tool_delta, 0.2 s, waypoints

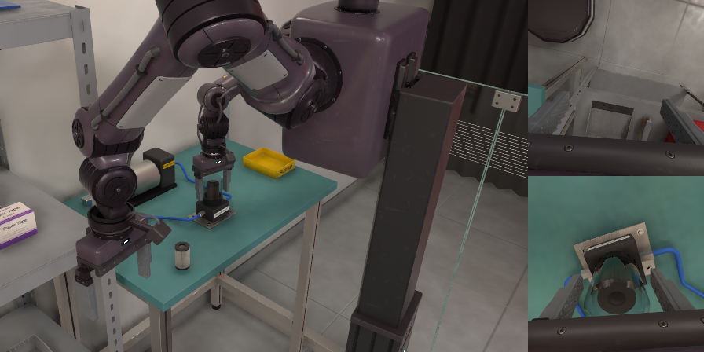R -103 747 1275, 0 100 0, -77 0 -63, 81. L -203 574 646, 0 100 0, -50 0 -87, 110. Base. Camera 831, 3 47 88, 100 -6 0

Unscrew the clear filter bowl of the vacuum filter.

R500500499500500500465 L500500500500500500500 B500500500
